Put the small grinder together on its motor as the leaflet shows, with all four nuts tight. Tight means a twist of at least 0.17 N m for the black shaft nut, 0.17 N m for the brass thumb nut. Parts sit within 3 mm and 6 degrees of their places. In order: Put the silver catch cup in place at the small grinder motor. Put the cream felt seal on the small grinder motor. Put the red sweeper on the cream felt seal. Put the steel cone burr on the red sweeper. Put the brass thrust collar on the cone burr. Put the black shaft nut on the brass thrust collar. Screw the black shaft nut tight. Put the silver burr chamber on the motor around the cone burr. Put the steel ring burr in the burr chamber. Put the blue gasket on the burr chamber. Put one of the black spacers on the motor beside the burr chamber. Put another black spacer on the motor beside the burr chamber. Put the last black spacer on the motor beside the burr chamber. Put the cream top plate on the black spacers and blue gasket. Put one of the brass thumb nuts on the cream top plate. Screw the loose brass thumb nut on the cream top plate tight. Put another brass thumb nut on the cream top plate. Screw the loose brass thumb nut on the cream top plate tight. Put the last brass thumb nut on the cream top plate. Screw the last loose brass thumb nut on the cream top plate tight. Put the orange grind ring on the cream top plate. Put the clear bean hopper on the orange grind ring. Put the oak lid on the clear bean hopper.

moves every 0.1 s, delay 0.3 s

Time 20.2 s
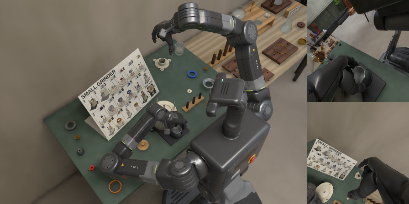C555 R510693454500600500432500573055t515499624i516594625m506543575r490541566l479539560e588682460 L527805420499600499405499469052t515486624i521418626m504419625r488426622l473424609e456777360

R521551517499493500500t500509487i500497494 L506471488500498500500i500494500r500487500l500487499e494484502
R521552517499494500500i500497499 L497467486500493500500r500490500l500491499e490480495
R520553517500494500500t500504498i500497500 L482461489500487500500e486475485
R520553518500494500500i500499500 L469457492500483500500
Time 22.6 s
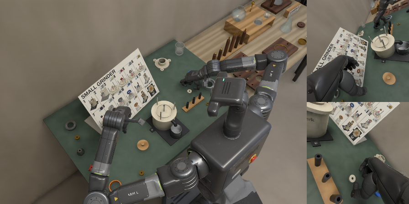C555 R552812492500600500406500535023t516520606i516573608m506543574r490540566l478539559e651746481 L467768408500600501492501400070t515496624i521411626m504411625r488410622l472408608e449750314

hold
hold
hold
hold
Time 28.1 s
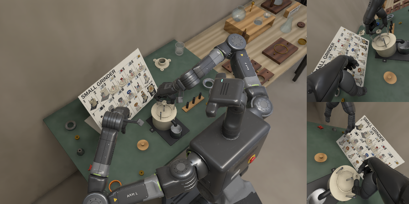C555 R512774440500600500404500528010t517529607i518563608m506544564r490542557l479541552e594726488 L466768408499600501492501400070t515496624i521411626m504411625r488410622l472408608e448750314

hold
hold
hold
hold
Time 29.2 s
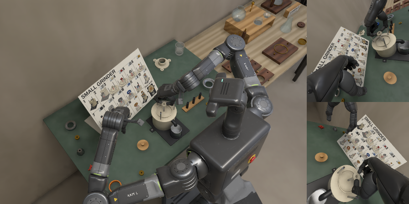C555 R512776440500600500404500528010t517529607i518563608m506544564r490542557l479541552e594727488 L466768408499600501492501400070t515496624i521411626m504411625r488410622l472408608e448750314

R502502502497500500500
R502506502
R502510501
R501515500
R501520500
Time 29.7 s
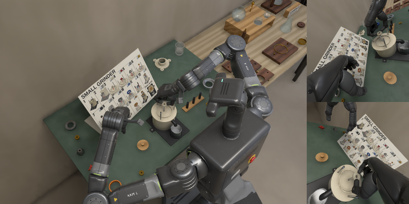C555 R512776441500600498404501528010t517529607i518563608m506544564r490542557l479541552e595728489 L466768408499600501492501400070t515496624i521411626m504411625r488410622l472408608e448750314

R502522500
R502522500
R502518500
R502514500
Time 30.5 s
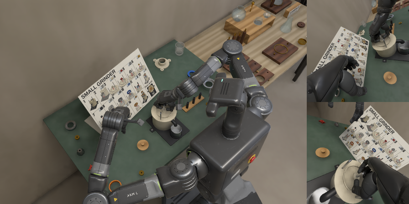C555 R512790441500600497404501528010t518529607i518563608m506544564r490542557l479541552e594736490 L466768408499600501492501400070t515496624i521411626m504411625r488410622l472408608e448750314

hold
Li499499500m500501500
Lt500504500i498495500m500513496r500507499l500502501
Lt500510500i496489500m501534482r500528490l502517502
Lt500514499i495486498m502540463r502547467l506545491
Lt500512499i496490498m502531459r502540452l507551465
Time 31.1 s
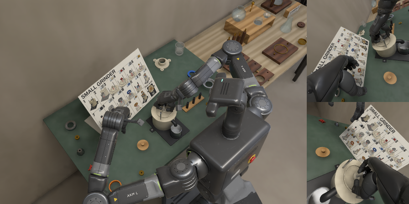C555 R512791441500600497404501528010t518529607i518563608m506544564r490542557l479541552e594737490 L466768408499600501492501400070t515496624i521411626m504411625r488410622l472408608e448750314

Lm501513471r502518459l504531453
Lr501503477l500507464
Lm500501494l500499485
Lm500500496r500501497l501500497
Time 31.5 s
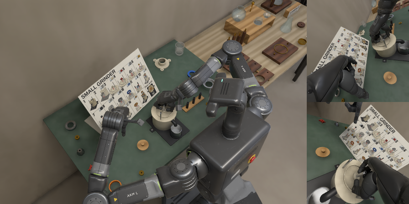C555 R512791441500600497404501528010t518529607i518563608m506544564r490542557l479541552e594737490 L466768408499600501492501400070t515510624i516396624m505453590r489457590l478453598e448750314

Rt500502499i500497499 L496503496t500491502i500505502r500500498l501500496
Rt499500500i500499500 L486512488500501500500t500485502i500510502
Rt500499500i500501500 L475521479i500511501r500500499
Rt500498500i500502500 L467528473500501500500i500512497
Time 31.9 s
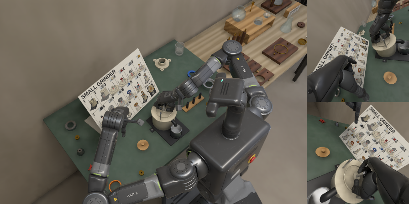C555 R512791441500600497404501528010t518529607i518563608m506544564r490542557l479541552e594737490 L466768408499600501492501400071t515512623i515395624m506457576r490460568l478461563e448750314

R501492500t500497500i500503500 L462531469500502500500i500510492
R501479500t499493500i499508499m500499504r500499504l500498502 L461533469t500501499i500512485
R503464503m500499507l501498503 L461533469500502500500t500513498i501511485
R508453506t499497499m500499507l500499505e514470499 L462533469499502500500i501510490
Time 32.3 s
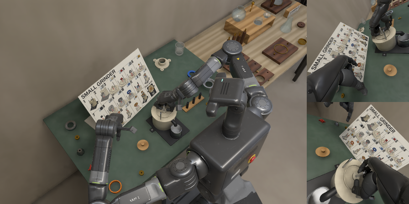C555 R512791441500600497404501528011t518528607i518564608m506544564r490542557l479541552e594737490 L457775401500600501491501400050t515497626i515408625m506457575r490460566l479461559e452749303

R517455515m500500506r500500502l500500504 L462533469499502500500t500491500i500503503m500500499r500500499
R528469527500501500500r500500502 L462532469500502501500t500498500i499498501m501500500r500500501
R538483536500502500500r500500502l500500502 L462532470500502501500t500494499i500502498r500500501
R542491541501502500500r500500502 L463531471500502501500t500497497i500500495
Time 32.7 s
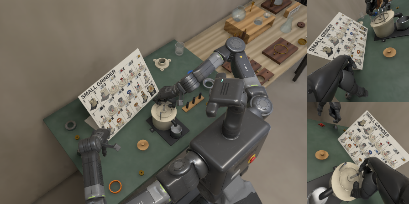C555 R513782441500600497404501528021t517522607i517571608m506543569r490541561l479539555e597730489 L444787391500600501488501401049t515503625i516422609m506457575r490460566l479461559e458746292

R542494541501502500500m500500501r500500502l501500501 L471531477t500493493i500501498
R541495541 L480531484t500490488i500502500
R541495540501502499500r500500502 L492525493t501487484
R541495541i500499500r500499501e555509485 L498514498t501489488
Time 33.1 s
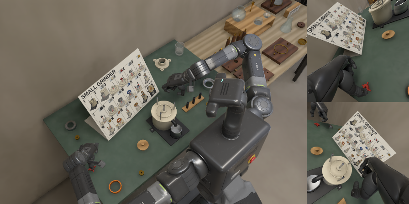C555 R526771454499600498405500530021t516522606i517572607m506543574r490541563l478539559e617728490 L427802377500600500485500401042t515498624i516425608m507457574r490460567l479461559e460744289

R538496537501502499500r500499501e547506483 L501505500t500494499i501505499m499500499r500500499
R532496531 L501501500t500489500i502513495m500500497r500500497l500500498
R522497521 Lt500497498i500501499m499500500r500500499l500500501
R512499511 Lt501492494i501504498m500500499r500500499l500500499
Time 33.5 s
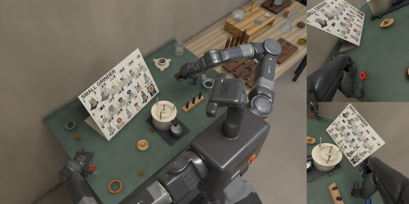C555 R542769470500600499405500532021t516522606i517572607m506543574r490541566l479539559e640733486 L421812373500600500485500401026t516483608i516427608m507457574r490460567l479461559e460746290

Lt502488493i501506498m500500497r500500497l500499498
Lt500503500i499494502m500500501r500500501l500500501
hold
R500500500 Lm500500502r500500502l500500502
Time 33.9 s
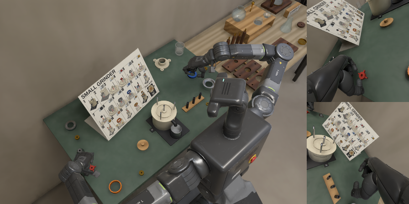C555 R551768479500600500406500533020t516522606i517571607m506543574r490540566l479539559e651735481 L421812373500600500485500401016t516476607i518433606m506457573r490460565l479461559e460746290

Lm500500501r500500501
hold
hold
R500500501
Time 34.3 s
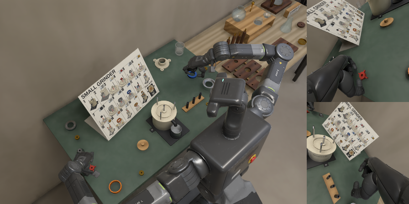C555 R551768479500600500406500533020t516522606i517571607m506543574r490540566l479539559e651735481 L421812373500600500485500401020t516478606i517428608m506457574r490460566l478461560e460746290

hold
hold
R500500500
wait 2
L502508501
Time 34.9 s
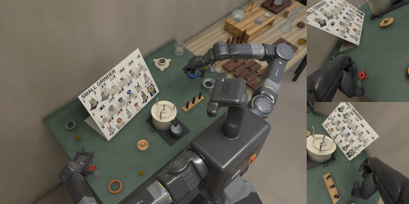C555 R551768479500600500406500533020t516522606i517571607m506543574r490540566l479539559e650735481 L421812373500600500485500401022t516479607i517427608m506457574r490460566l478461559e460746290

L502515501500501500500
L502518501
L501513500
L501507500
L501503500
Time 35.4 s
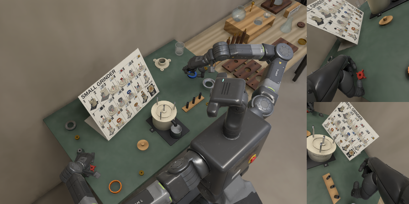C555 R551768479500600500406500533020t516522606i517571607m506543574r490540566l479539559e650735481 L422816373500600500484500401022t516479607i517427608m506457574r490460566l478461559e459747290

hold
hold
hold
Lt501495500i501505500
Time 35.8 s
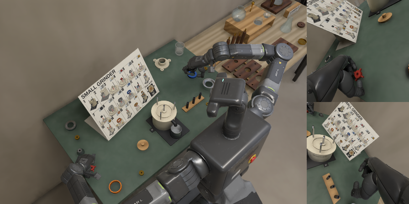C555 R550768479500600500406500533020t516522606i517571607m506543574r490540566l479539559e650735481 L422819373500600500484500401022t516479607i517427608m506457574r490460566l478461559e459748291

hold
Li501505500
Li500505500
Lt500499500i500505500
Lt500499500i500505500
Lt500497500i500505500
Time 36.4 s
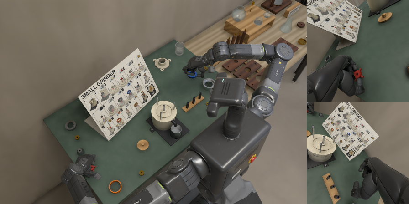C555 R550768479500600500406500533020t516522606i517571607m506543574r490540566l479539559e650735481 L422819373500600500484500401015t517474607i518432608m506457574r490460566l478461559e459748291

Lt500496500i500503500
Lt500499499i500502499
Lt501497498i501504498m500499498r500499498l501500498
Lt501495497i501506496m500500497r500500497
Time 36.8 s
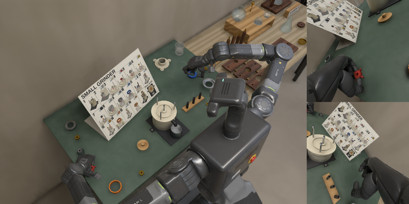C555 R550768479500600500406500533020t516522606i517571607m506543574r490540566l479539559e650735481 L422819373500600500484500401011t517473607i518437608m506457574r490460566l478461559e459748291

Lm500500497l501500497
Lt500494498i501507497m500500497r500500497
L501498500m500500497r500500497l501500498
L502492501m500500497r500500497l500500498
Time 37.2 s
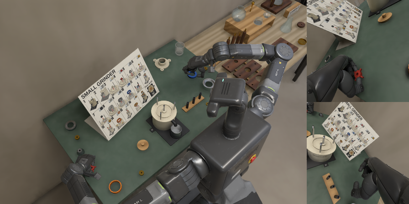C555 R550768479500600500406500533020t516522606i517571607m506543574r490540566l479539559e650735481 L422819373500600500484500401009t518471606i518437608m506456572r490460564l479460558e459748291

L504486503m500500497r500500497l500500498
L514481511500498500500
L526479519500497500500m500500497r500499497l500499498
L537476528500497500500
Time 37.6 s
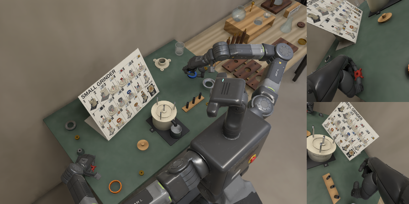C555 R550768479500600500406500533020t516522606i517571607m506543574r490540566l479539559e650735481 L422819373500600500484500401009t517470606i518437608m506457568r490460561l479460555e459748291

L543474532500497500500
L546473534500496500500m500499498r499499499l500499498
L546473534500495499500
L546473534500495499500
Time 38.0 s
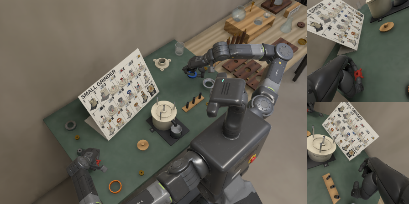C555 R550768479500600500406500533020t516522606i517571607m506543574r490540566l479539559e650735481 L430811379500600500487500401009t517470607i518437608m506457565r490459558l479460553e460746290

L546474534500496499500m500499499r500499499
L546474535500496500500e485514527
L545474534500496500500
L546473534500496500500
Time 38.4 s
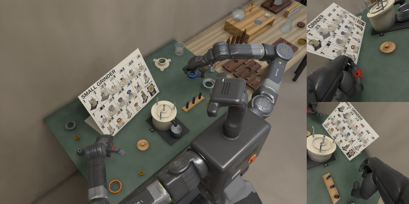C555 R551768479500600500406500533020t516522606i517571607m506543574r490540566l479539559e650735481 L446802391500600500492500400009t517470607i518437608m506456563r490459557l478459551e458748293

L546473534500496499500
L546473534500495499500
L546474534500495500500
L545474533500496500500
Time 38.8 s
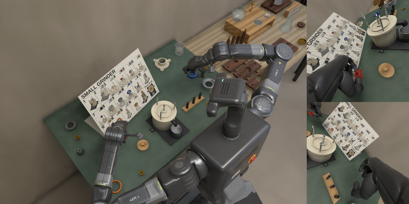C555 R551768479500600500406500533020t516522606i517571607m506543574r490540566l479539559e650735482 L466791406500600500498500400009t517470607i518437608m506455563r490458556l478459551e452754306

L546474533500496500500
L545474533500496500500e501490574
L546475534500496500500t501496498i501507498r500499499e506485574
L546480534501496500500i501507497
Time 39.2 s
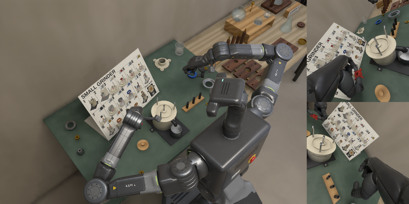C555 R551768479500600500406500533020t516522606i517571607m506543574r490540566l479539559e650735482 L483781419500600500504500400009t517470607i518437608m506455563r490458556l478459551e446758331

L545487532501496500500t501498498i501505498
L535501524500497500500t500499499i501504498m500501501r500500501l500500501
L521514514500498500500m500501503r500501502l501500502
L508516505i501505498r500501503l501501502
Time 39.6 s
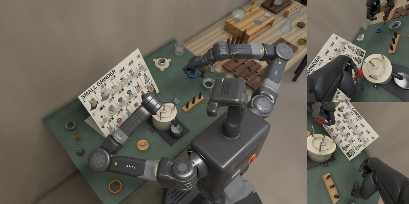C555 R551768479500600500406500533020t516522606i517571607m506543574r490540566l479539559e650735482 L501772433500600500509500400009t518470607i518437608m506455563r490457556l478459551e449754360

L502509500
hold
hold
hold
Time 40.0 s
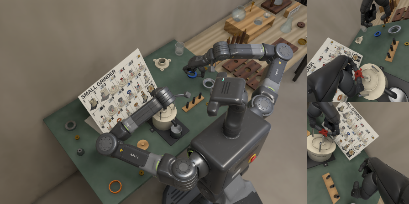C555 R551768480500600500406500533020t516522606i517571607m506543574r490540566l479539559e650735482 L511775440500600500513500401009t518471607i518437608m506456565r490458558l479459552e454755372

hold
Lm500500501l500500501
hold
hold
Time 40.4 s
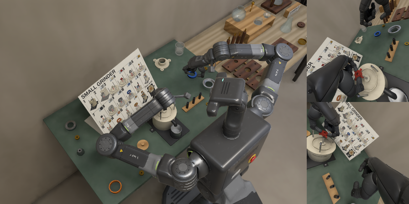C555 R551768479500600500406500533020t516522606i517571607m506543574r490540566l479539559e650735481 L511776440500600500512500401009t518471607i518437608m506456565r490458559l479460553e454755372

hold
L500499498
L499499497
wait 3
L500500498
L499502498
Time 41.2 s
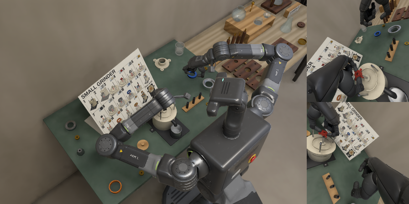C555 R551768479500600500406500533020t516522606i517571607m506543574r490540566l479539559e650735481 L511776440500600500512500401009t518471607i518437608m506456566r490458559l478460554e454755372

L499505498
L499508498
L500513498
L500517498
L500521498
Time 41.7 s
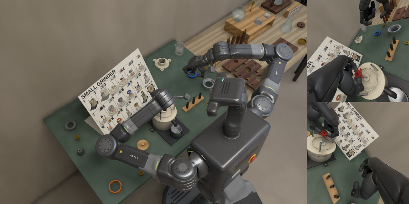C555 R551768479500600500406500533020t516522606i517571607m506543574r490540566l479539559e650735481 L511777439500600500512500401009t518471607i518437608m506456566r490458559l478460554e453756371

L500523498
L500520498
L499515498
L499508498
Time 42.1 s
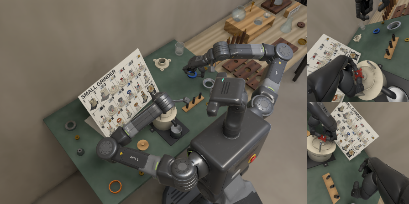C555 R551768479500600500406500533020t516522606i517571607m506543574r490540566l479539559e650735481 L511784439500600500512500401009t518471607i518437608m506456566r490458559l478460554e453760370

L500504498
hold
Lt500497499i501506498m500500499r500500499l500500499
Lt500497498i501506497m500500498r500499498l500499498
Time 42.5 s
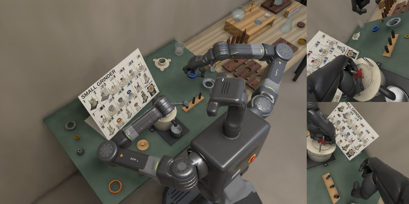C555 R551768479500600500406500533020t516522606i517571607m506543574r490540566l479539559e650735481 L511790439500600500512500401009t518471607i518437608m506456566r490458559l478460554e454764368

Lt500496498i501507497
Li501508497m500499498r500499498
Lt500498499i501504498m500500499r500500499
L499499499500499500500t500501500i501500500m500500501r500501501l500501501
Li500499500
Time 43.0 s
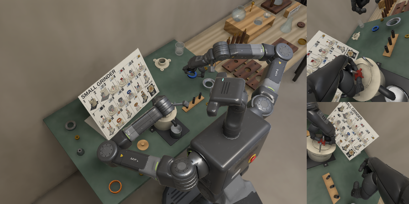C555 R551768479500600500406500533020t516522606i517571607m506543574r490540566l479539559e650735482 L511790439500600500512500401009t518470606i518437608m506456565r490457557l478459552e454764368

Lt500502500i500498500
L500491499t500503500i499498500
L500478498i499497500
L497464497t499505500i499494499m500501504r500500502l500500502e496476505
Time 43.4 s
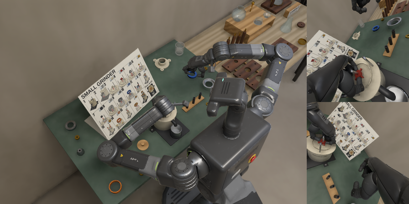C555 R551768479500600500406500533020t516522606i517571607m506543574r490540566l479539559e650735482 L511790439500600500513500401011t518472607i518436608m506456565r490458558l478460553e454764368

L490455494m500501505r500502503l501502503
L477461489m500500506r500503504l501502503
L462479482m500500505r500502504l501502503
L450499477r500500502l501500502
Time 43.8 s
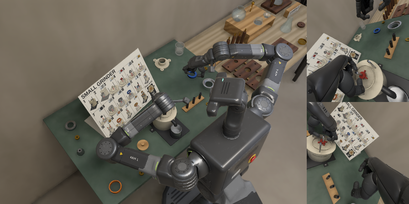C555 R551768479500600500406500533020t516522606i517571607m506543574r490540566l479539559e650735481 L510781439500600500513500401017t517476607i517431608m506456567r490458559l478460554e453760369

L447509476m500500502r500500502
L447512476500499500500m500500501r500500502l500500501
L448513477r500500502l500500501
L448513476l500500501
